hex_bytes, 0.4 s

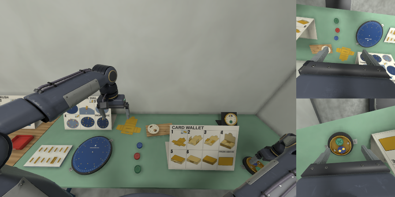R 673 669 252, 0 100 0, -99 0 13, 101. L -162 378 356, 0 100 0, -100 0 0, 110. Base. Camera 1621, 0 60 80, 100 0 0

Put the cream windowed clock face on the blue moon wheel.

789B594C181380F890005802806800800800800000800800800
